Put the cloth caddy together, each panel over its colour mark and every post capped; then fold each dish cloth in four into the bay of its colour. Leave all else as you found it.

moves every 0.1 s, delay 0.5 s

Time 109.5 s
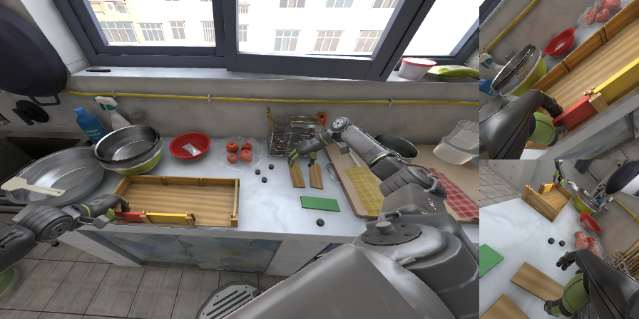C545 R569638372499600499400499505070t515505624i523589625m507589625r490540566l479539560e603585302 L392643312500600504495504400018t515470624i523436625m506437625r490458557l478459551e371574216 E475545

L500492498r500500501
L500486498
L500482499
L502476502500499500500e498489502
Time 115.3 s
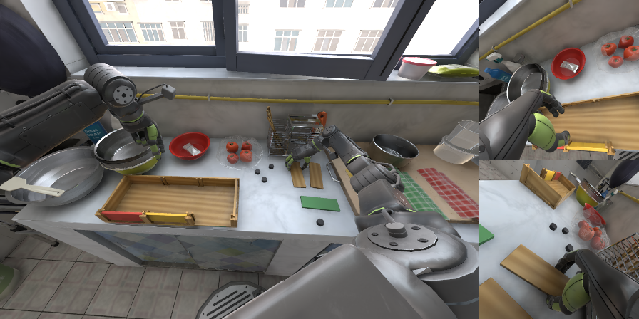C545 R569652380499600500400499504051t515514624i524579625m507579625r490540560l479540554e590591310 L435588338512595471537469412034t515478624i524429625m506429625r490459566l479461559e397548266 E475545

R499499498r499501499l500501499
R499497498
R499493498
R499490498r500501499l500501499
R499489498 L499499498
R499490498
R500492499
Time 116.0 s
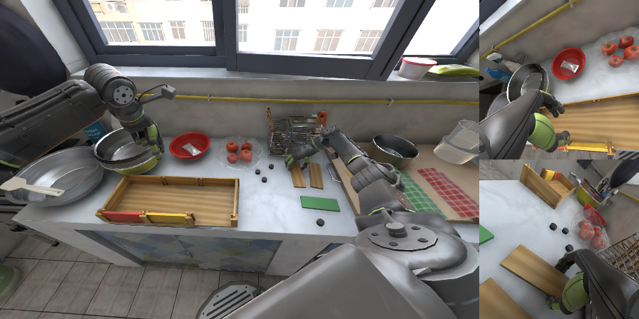C546 R569652380499600500400499504051t515514625i524579625m507579625r490541557l478541552e590591310 L435588338512595471537469412034t515478624i524429625m506429625r490459566l479461559e396548266 E475545

R500494499
hold
R499497498
hold
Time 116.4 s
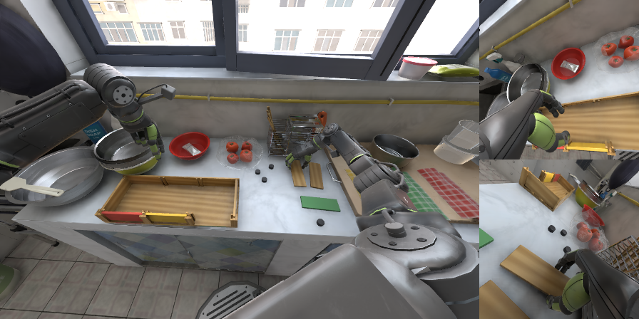C546 R569649380499600500400499504051t515514625i524579625m507579625r490542556l478542551e592590309 L435588338512595471537469412034t515478624i524429625m506429625r490459566l479461559e396548266 E475545

hold
hold
hold
R499498498
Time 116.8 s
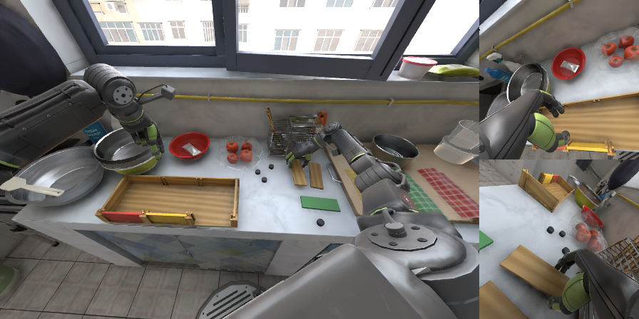C546 R569647380499600500400499504051t515514625i524579625m507579625r490542556l478542551e592589309 L435588338512595471537469412034t515478624i524429625m506429625r490459566l479461559e396548266 E475545

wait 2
R500497496
R499495494500501500500
R499493492500502500500
R498492490500502499500
R497490488500503499500
R494488486500504500500
R492486484500505500500e519490484
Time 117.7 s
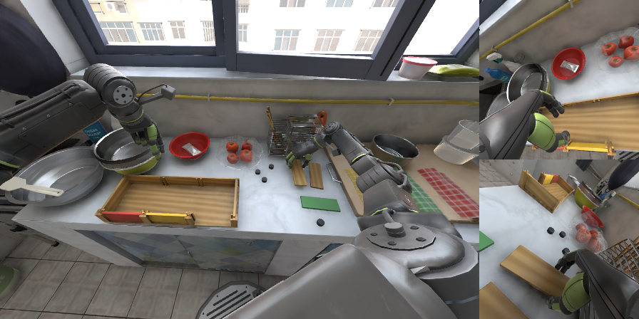C546 R569647379499600500400499505051t515514625i524579625m507579625r490542556l478542551e594589308 L435588338512595471537469412034t515478624i524429625m506429625r490459566l479461559e396548265 E475545

R490486483500506500500e519488484
R486487482500507500500e519485484
R482487482500508501500e517485486
R478488483500509501500e514486488
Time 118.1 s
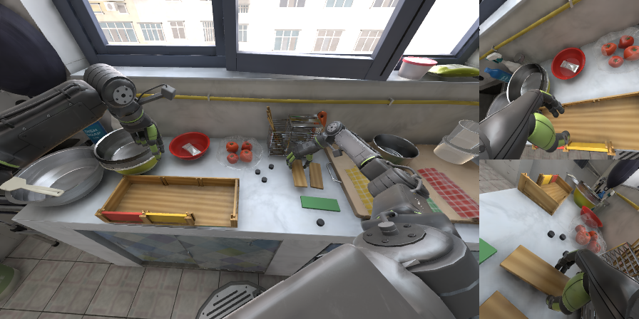C546 R567643373500600500401500510051t515514625i524579625m507579625r490542556l478542551e600588302 L435588338512595471537469412034t515478624i524429625m506429625r490459566l479461559e396548266 E475545

R475489484500509501500
R473490485500509501500
R472491486501509501500
R472491486501509501500
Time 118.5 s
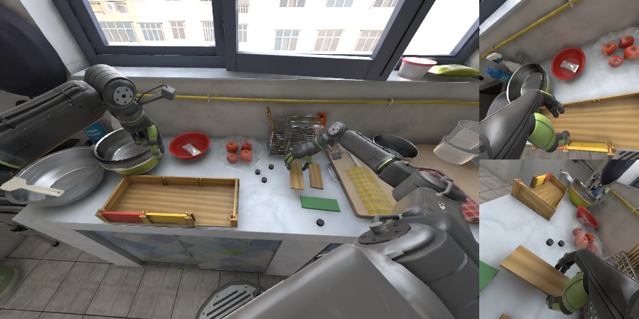C546 R561638367500600500402500519051t515514625i524579625m507579625r490542556l478542551e609581295 L435588338512595471537469412034t515478624i524429625m506429625r490459566l479461559e396548266 E475545

R472491486500509501500
R472491486500509501500
R471491486501509502500
R471492486501509502500
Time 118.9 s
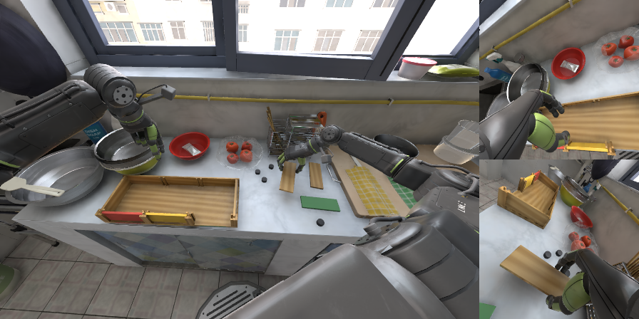C546 R550635361499600500405499533051t515514625i524579625m507579625r490542556l478542551e613576292 L435588338512595471537469412034t515478624i524429625m506429625r490459566l479461559e396548266 E475545

R472492486500510501500
R472492487500510501500
R471491487501509502500
R471491488502509502500
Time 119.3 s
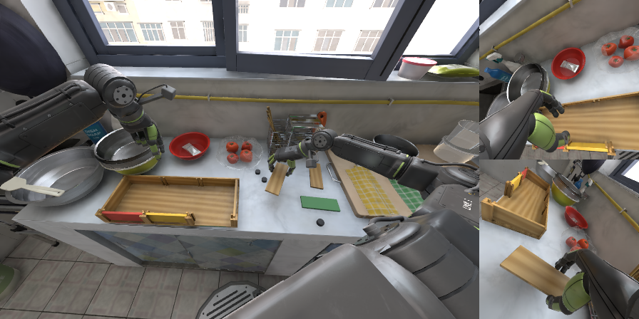C545 R537631355498600501411497546051t515514625i524579625m507579625r490542556l478542551e613574292 L435588338512595471537469412034t515478624i524429625m506429625r490459566l479461559e396548266 E475545

R472490489503509503500
R472489491504509504500
R473488494504508505500
R473488496505508505500
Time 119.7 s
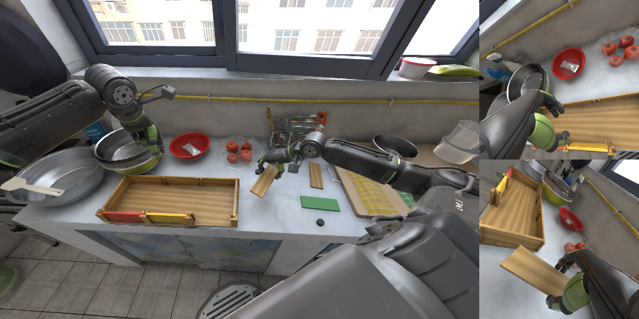C545 R525628350496600503419495558051t515514625i524579625m507579625r490542556l478542551e611579294 L435588338512595471537469412034t515478624i524429625m506429625r490459566l479461559e397548266 E475545

R473487498507508506500
R473487499508508507500
R473487499508508507500
R474488499508508507500
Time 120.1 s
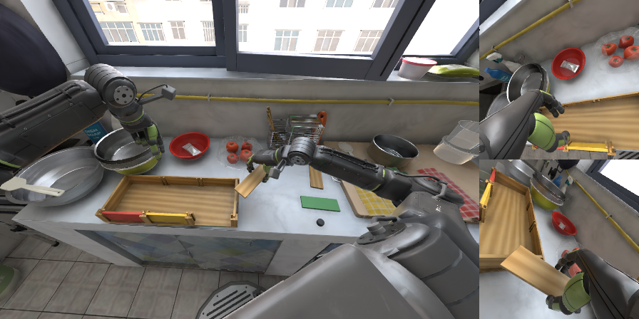C545 R513624348491599509428487568051t515514625i524579625m507579625r490542556l478542551e605589296 L435588338512595471537469412034t515478624i524429625m506429625r490459566l479461559e397548266 E475545

R474489498509507507500
R475490497510506507500
R475491496510506507500
R476492495510505507500
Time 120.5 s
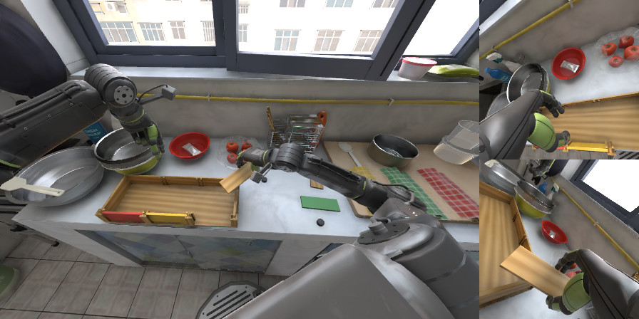C545 R502619348484597520437474573051t515514625i524579625m507579625r490542556l478542551e596600297 L435588338512595471537469412034t515478624i524429625m506429625r490459566l479461559e397548266 E475545

R476492495511504507500
R477493493511504507500
R477495491511503506500
R477495491512503506500
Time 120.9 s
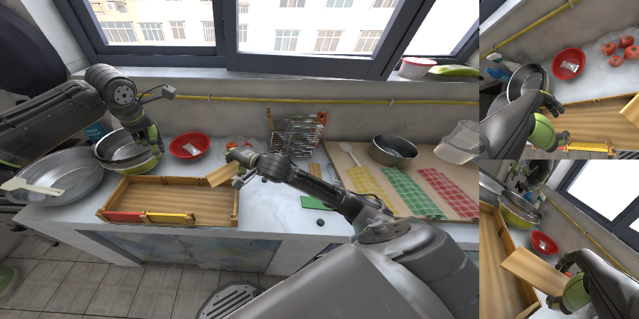C545 R490615348475590537449456574051t515514625i524579625m507579625r490542556l478542551e585611296 L435588338512595471537469412034t515478624i524429625m506429625r490459566l479461559e397548266 E475545

R478496492512503507500
R478496492512503507500
R478496491512503506500
R478495491512502506500e480511482
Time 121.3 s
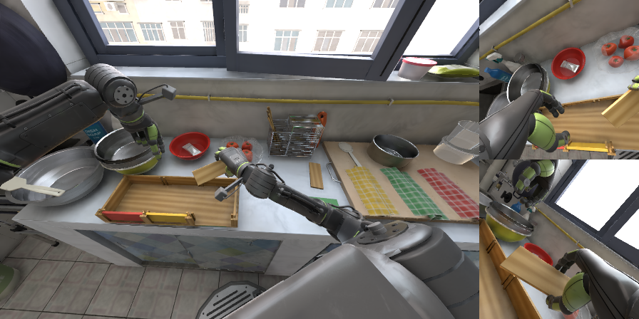C545 R480612346469580552458440568051t515514625i524579625m507579625r490542556l478542551e574621291 L435588338512595471537469412034t515478624i524429625m506429625r490459566l479461559e397548266 E475545

R478496491512502507500e481509483
R478496490512502507500
R478496489512502507500
R479495490512502506500
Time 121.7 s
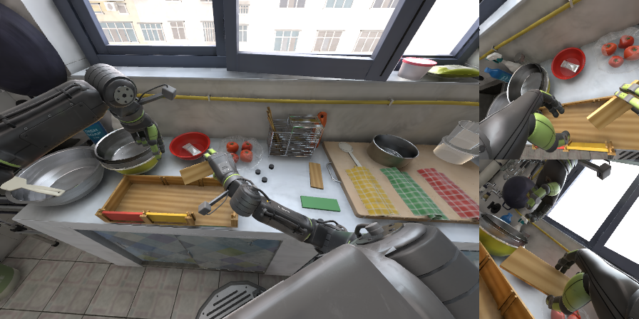C545 R471610343465568565466427559051t515514625i524579625m507579625r490542556l478542551e564628282 L435588338512595471537469412034t515478624i524429625m506429625r490459566l479461559e397548266 E475545

R479495491511502505500e483502499
R482494492510501505500e488498511
R485494494508501504500e489498509
R488495494506500503500
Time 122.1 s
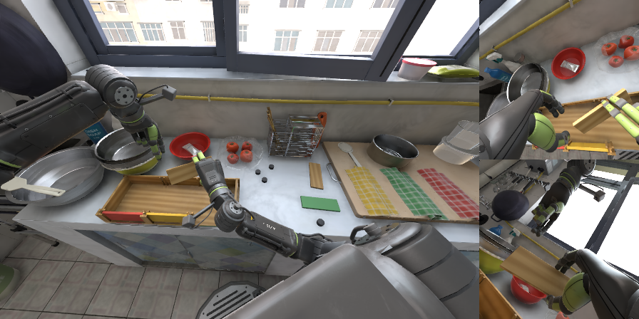C545 R460608340461550577477413545051t515514625i524579625m507579625r490542556l478542551e556632274 L435589338512595471537469412034t515478624i524429625m506429625r490459566l479461559e397548266 E475545

R491496494505500503500
R494496496504500502500
R496497497502500501500
hold
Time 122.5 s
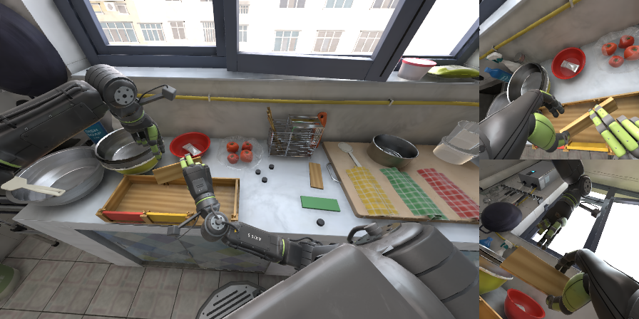C545 R453606337460538584483407534051t515514625i524579625m507579625r490542556l478542551e550633275 L435589338512595471537469412034t515478624i524429625m506429625r490459566l479461559e397548266 E475545

R500499499
hold
hold
hold
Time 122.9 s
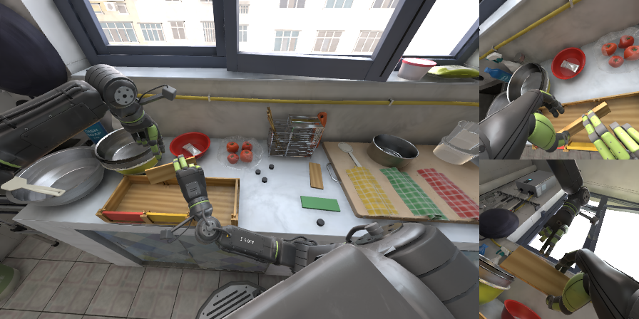C545 R450605336459532586486405529051t515514625i524579625m507579625r490542556l478542551e547633275 L435589338512595471537469412034t515478624i524429625m506429625r490459566l479461559e397548266 E475545

hold
R502499500
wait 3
L501501498
L501504497
L502509496
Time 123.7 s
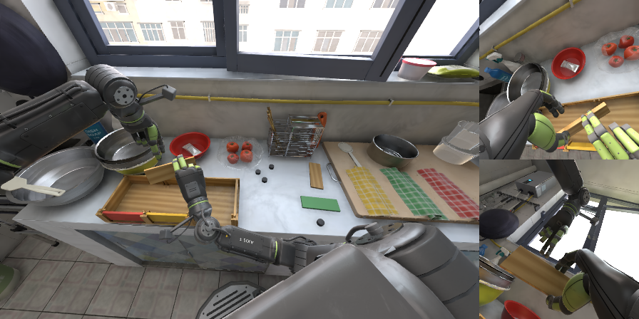C545 R450605336459532585486405529051t515514625i524579625m507579625r490542556l478542551e547633275 L435589338512595471537469412034t515478624i524429625m506429625r490459566l479461559e397548266 E475545

L502512496t501499500m500501500
L502514495500500499500e496505497
L503515494t500499500
L503514494t500495499i500502499m500502499
L504512495t500499500i500499500m500501500
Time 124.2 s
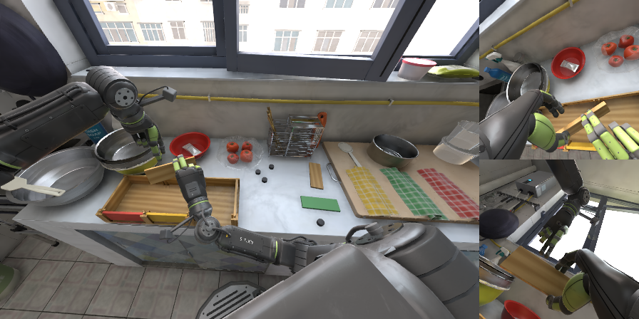C545 R450605336459532585486405529051t515514625i524579625m507579625r490542556l478542551e547633275 L435591337512595471537469412034t515478624i524429625m506429625r490459566l479461559e397549266 E475545

L503509496t500495499i500502500m500503499
L502508496t501490498i499505500m500505499r500500497l500499498
L501505497t501485496i499508499m500507498l501500497
L501503498t500504501i500499500m500498501r500500501l500500501
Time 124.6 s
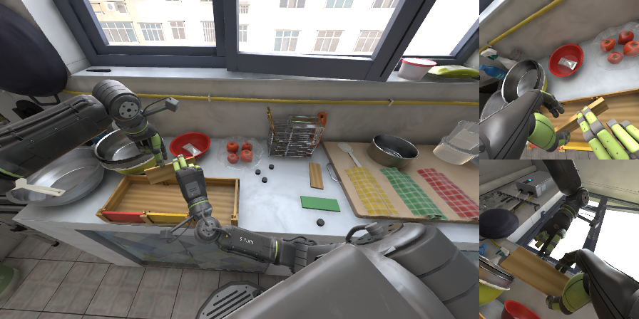C545 R450605336459532585486405529051t515514625i524579625m507579625r490542556l478542551e547633275 L436598335513595471536468412031t515476624i524430625m506430625r490459566l479461559e395552265 E475545

Lr500500502l500500502
Li501496501
Lr500500501
hold
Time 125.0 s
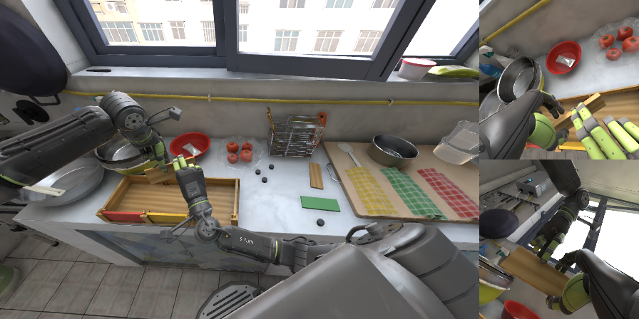C545 R450605336459532585486405529051t515514625i524579625m507579625r490542556l478542551e547633275 L437601334513595471536468412020t516468623i523433625m506434624r490459564l479461558e394554264 E475545

Lt500501500
hold
L502499499
L502498499
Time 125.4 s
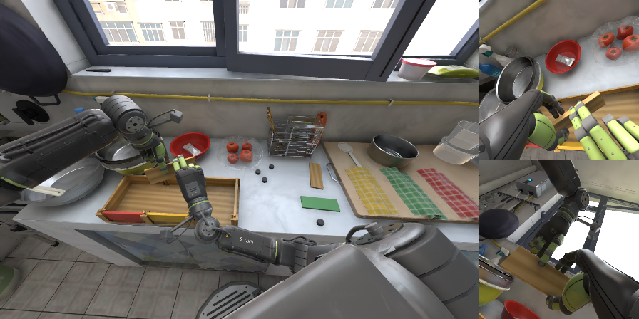C545 R450605336459532585486405529051t515514625i524579625m507579625r490542556l478542551e547633275 L437602334513595471536468412029t515475624i524431625m506431625r490460566l479461559e394555264 E475545

hold
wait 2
Lt500496500i500505500m500505500
hold
Lt500496500i500506500m500505500
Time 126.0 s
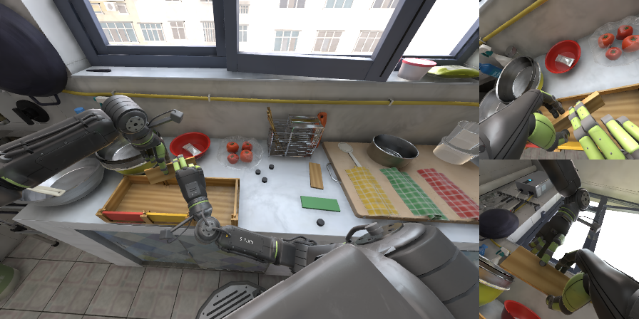C545 R450605336459532585486405529051t515514625i524579625m507579625r490542556l478542551e547633275 L437602334513595471536468412029t515475624i524431625m506431625r490460566l479461559e394554264 E475545

Lt500496500i500506500m500505500
Lt500496500i500506500m500505500
Li500506500m500505500
Lt500496500i500506500m500505500
Lt500496500i500506500m500505500
Lt500496500i500501499m500505500
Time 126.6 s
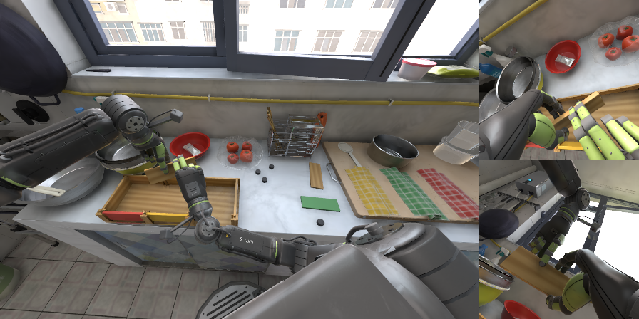C545 R450605336459532585486405529051t515514625i524579625m507579625r490542556l478542551e547633275 L438602334513595471536468412019t515471624i524437626m506436625r490460566l479461559e394554264 E475545

Rt502512499i500496500m499495499r500501500 L501499499t500501500m500505500
Lt500494498i499506498m500502498
Lt501483494i498511497m499506496r500500498l500500498
Lt503473489i497515495m499510494r500500497
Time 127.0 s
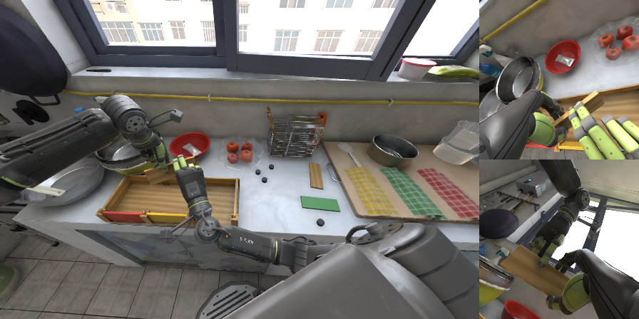C545 R450605336459532585486405529051t515514625i524579625m507579625r490542556l478542551e547633275 L437602334513595471536468412008t515467624i524444626m506443625r490460566l479461559e394554264 E475545

Lt503472488i496516494m499512494l501500497
Lr500500497
Lr500500497l501499497
Li494515493
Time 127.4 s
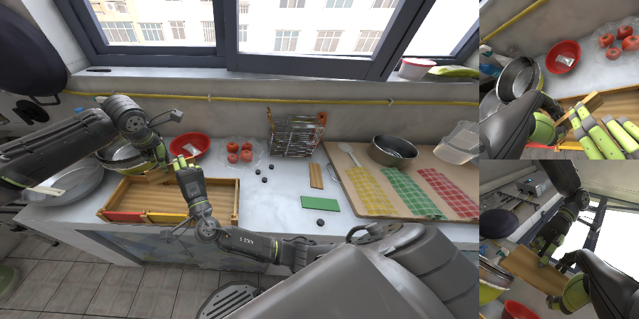C545 R450605336459532585486405529051t516514625i524579625m506579625r490543556l478542551e547633275 L437602334513595471536468412005t515466624i524445625m506446625r490460566l479461559e394554264 E475545

Rt501506500i500498500m500497500 Lr500500497l500500498
Rt499500500i500499500m500499500 Li495516493l500500498
Rt500498500i500502500m500502500 Lr500499497l500500498
Rt500496500i500505500m500505500
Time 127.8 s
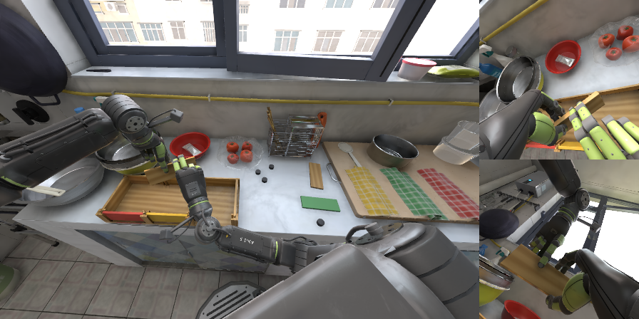C545 R450605336459532585486405529051t516514625i524579625m506579625r490543556l478542551e547633275 L437602334513595471537469412003t516465624i526446626m506447625r490460562l479461556e394554264 E475545

Rt500491500i500511500m500511500r500499502l500499501
Rt500485499i500513500m500514500r500500504l501498505 Lr499499498l500499499
Rt499490500r500499504l500499503
Rr500497504l501498505
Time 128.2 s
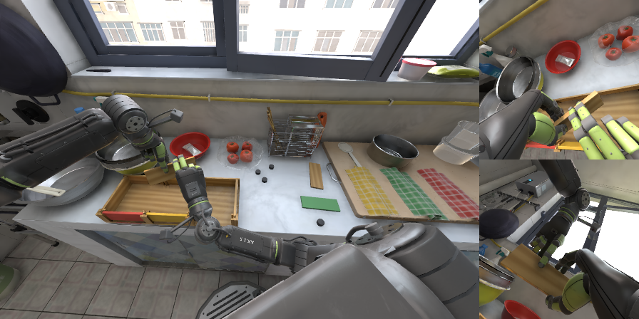C545 R450605336459532585486405529053t516512625i524580625m506579626r490543556l478542551e547633275 L438602334513595471536469412003t515465624i524446626m506447625r491460559l479460553e394554264 E475545

Rr500497504l501499504 Lt504473488r500499499l500499499
Rt500501500
Rr500500502l500500502
Rr500500502
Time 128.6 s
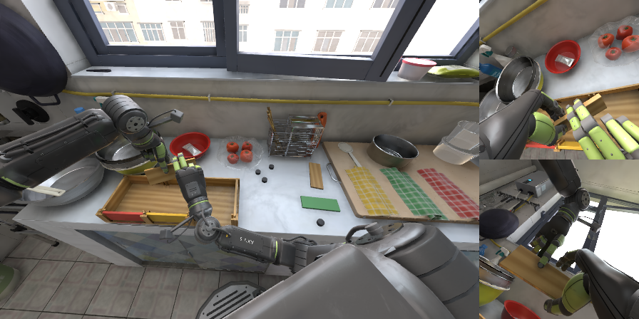C545 R450605336459532585486405529080t515499624i524593626m506594626r490542560l478541554e547633275 L438602334513595471536468412003t515465624i525447626m506446625r490458556l479459552e394554264 E475545

Rl500500501
Rr500501502
hold
R502499499
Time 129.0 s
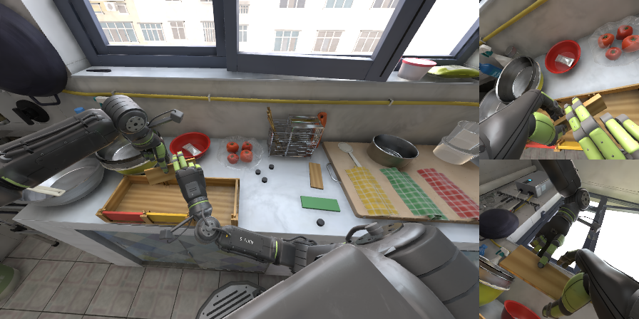C545 R450605336459532585486405529081t515499625i524594626m506595626r490539565l478539559e547633275 L438602334513595471536468412003t515465624i525447626m506446625r490457556l478458551e394554264 E475545

R504498499
R507497498 Li495516493
R511497497
R516496498499500500500
R520497500497500498500
R524498503494500497500 Lt506473489i493515493
R526500508491501496500
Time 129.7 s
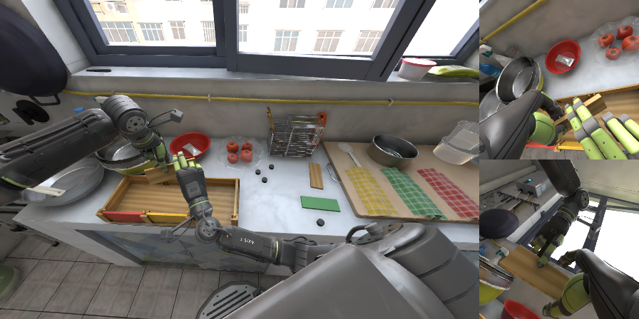C545 R451604336459532585486405529081t515499625i524594626m506595626r490540566l479539559e549633275 L438602334513595471536468412003t515465624i525447626m506446625r490457556l478458551e394554264 E475545

R526501512488500494500e519495509
R525501514486499493500e519492516
R522502513486498492500t500503500i499499500m500499499r500500499e518490519
R520505510485497492500t500507501i499496501m500496500r500500497l500500498e517489521
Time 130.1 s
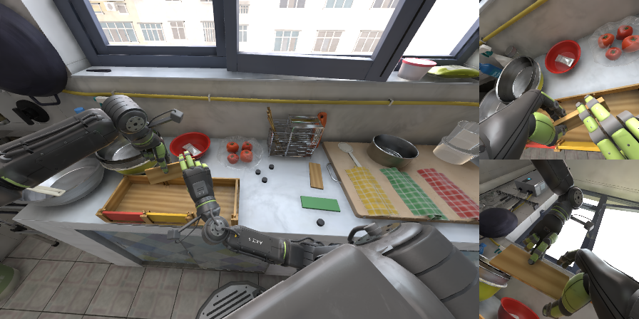C545 R458604336459536584484407532081t515499625i524594626m506595626r490540566l479539559e556633274 L438602334513595471536468412003t514465624i527448625m506446625r490457556l478458551e394554264 E475545

R518505508485497492500t500502500i500499500m500499500r500500499l501500500e517487523
R517505507485496491500t500498499i500501499r500500501l500500501
R516505507486495491500t500496499i500502499 L500498499500499500500
R516505507486495491500 L499500498500498501500
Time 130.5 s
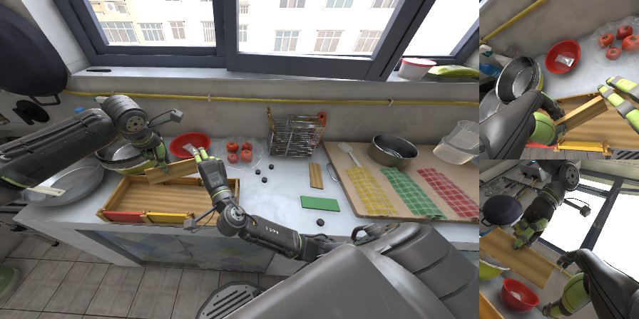C545 R469605341463554576476416548081t515499625i524594626m506595626r490540566l479539559e564630279 L437602334513595471536468412003t515465624i524448626m506446625r490457556l478458551e394554264 E475545

R516505507485496492500t500499500 L497501498501496501500
R516505507485496492500 L494502498502493502500
R516506506486496491500 L492503497502490503500t507472488i495517492m499511494
R516506506486495491500 L490504497502488503500
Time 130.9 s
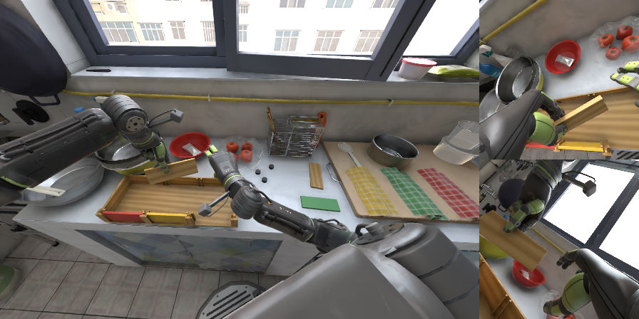C545 R477609344468573560463432563078t515501624i524593625m506594625r490540566l479539559e571623289 L437602334513595471536468412003t515465624i524448626m506446625r490457556l478458551e394554264 E475545

R518506506486494492500t500501500i500499500m500499500 L489504497503487504500
R522507506488493492500 L489504496503486504500
R528509506490492492500 L489504496503485504500
R533510506492491493500t500501500 L489504496503485504500
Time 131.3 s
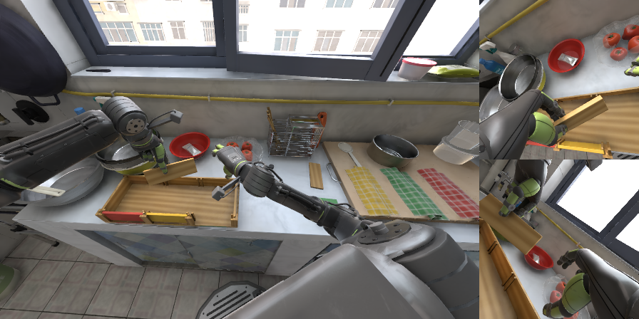C545 R484612347475588541451452573080t515500624i524594625m506594625r490540566l478539560e577615297 L436603334513596474544471415003t515465624i524448626m506446625r490457556l478458551e393555264 E475545

R538512506493489494500t500501500i500499500m500499500 L489505496502486504500e502499502
R540514506494488494500 L489505496502486504500e501499501
R541514506495488494500t500501500i500499500m500499500 L489504496503486504500e501500501
R541513506495487495500 L489504496503486504500
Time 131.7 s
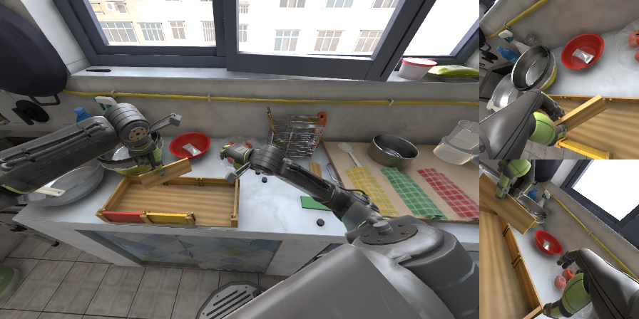C545 R493616349484596522439473574078t515500624i523593625m506593625r490540566l478539560e586606302 L431605333513597480562477425003t515465624i524447626m504446625r490457556l478458551e393555263 E475545

R541513507495488495500t500501500i500499500m500499500 L489505496503486504500
R540513508495488495500t500501500 L489505496503486504500
R540512508496489495500t500501500i500499500m500499500 L489506496502486504500
R542510508497490496500 L489505496502486504500
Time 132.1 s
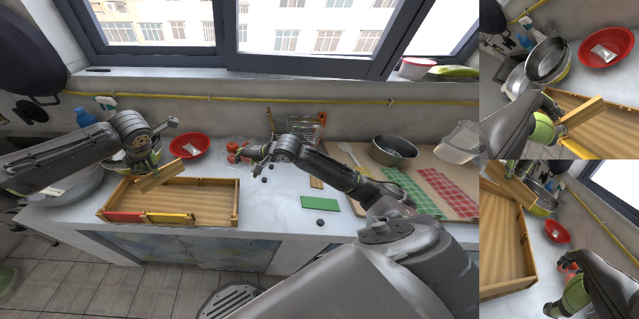C545 R510622352491599510425487565077t515501624i523592625m506592625r490540566l478539560e601593298 L426607332510599487578484439003t515465624i524447626m504446625r490457556l478458551e392555263 E475545

R543508509498492498500t500501500i500499500m500499500 L490505496503486504500t506473488i495518491
R544506510499493499500 L490505496503486504500
R543506510500494499500t500501500i500499500 L490505496503486504500e506500506
R542506511500495500500 L490505496502486504500e506493506
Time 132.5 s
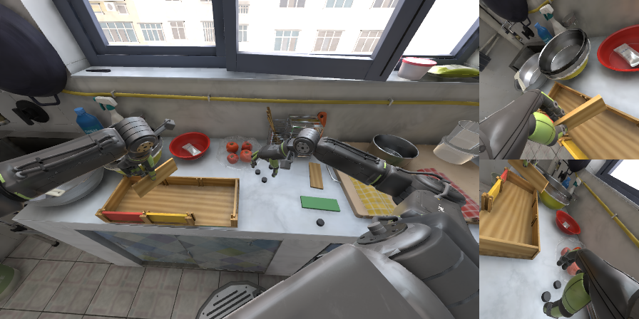C545 R528628356497600502414497551075t515502624i523592625m506592625r490540566l478539560e609582295 L422610331507600493590491457003t515465624i524447626m504446625r490457556l478458551e393557263 E475545

R543505511500495500500t500501500m500499500 L491506497502489503500e505493505
R544505511501495500500 L493506498502491503500e504496504
R544506510501495500500t500501500i500499500 L495509497501494502500e504500504
R544506510500495500500 L498509498501497501500
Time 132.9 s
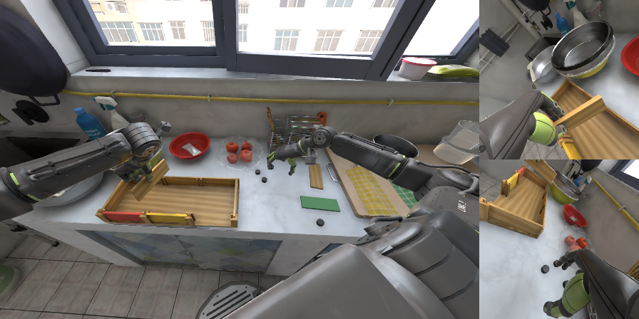C545 R547632360500600499409500541073t515503624i523591625m506591625r490540566l478539560e614574292 L417613330502600497597498476003t515465624i524447626m504446625r490457556l478458551e394558265 E475545

R543505510500495500500t500501500m500499500 L499510498
R543505511500495499500 L499510499
R539504510500495499500 L498510499
R532503508500496499500 L499508499
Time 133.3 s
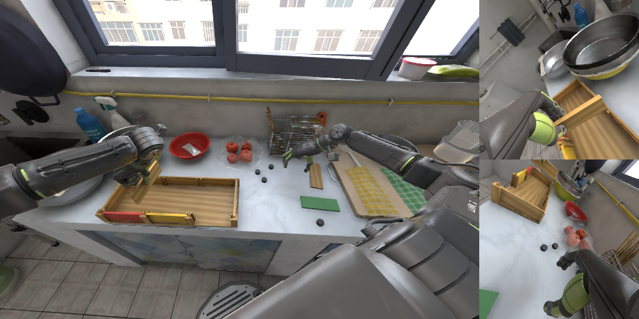C545 R568636366499600500406499534072t515504624i523590625m506590625r490540566l478539560e614574291 L413617329497600500600503493003t515465624i524447626m504446625r490457556l478458551e396556266 E475545

R524502505500497499500i500499500 L500506499
R515500502 L500503499
R507500500
R503499499
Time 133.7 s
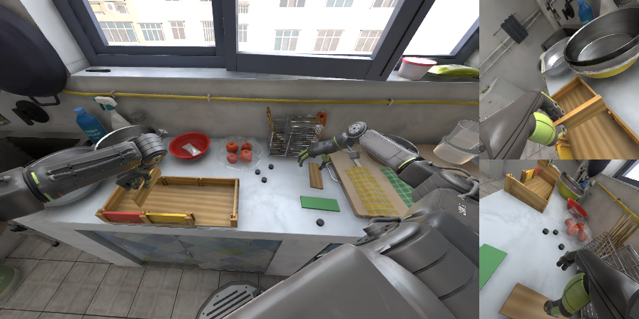C545 R584638371498600500404499528070t515504624i523589625m506589625r490540566l478539560e609580295 L413621329497600501600503494003t515465624i524447626m504446625r490457556l478458551e396559266 E475545

L500499498
hold
hold
hold
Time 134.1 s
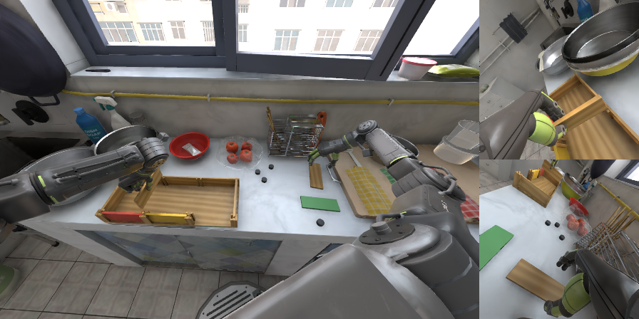C546 R594639374499600500403499524070t515504624i523589625m506589625r490540566l478539560e606582299 L413623329497600500600503494003t515465624i524447626m504446625r490457556l478458551e396560266 E475545

L499499499t506473489i495519490m501510495
R498498498 L498499499
hold
R498498498
R499498498
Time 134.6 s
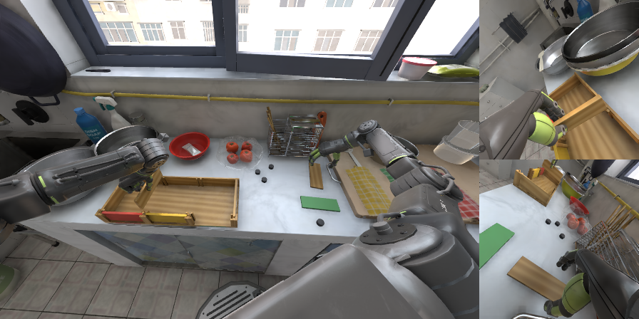C546 R594639374499600500403499524070t515504624i523589625m506589625r490540566l478539560e606582299 L413623329497600501600503494003t515465624i524447626m504446625r490457556l478458551e396560266 E475545

hold
L500499498500499500500
L499499498500498500500
L499500498500497499500
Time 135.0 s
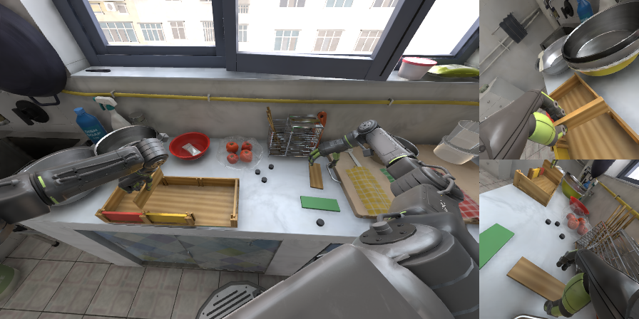C546 R593639374499600500403499524070t515504624i523589625m506589625r490540566l478539560e606582299 L413623329497600501600503494003t514465624i524448625m506446625r490457556l478458551e396560266 E475545

L499502498500496499500
L499503498501494500500
L499502498501494500500
L500502498500495499500
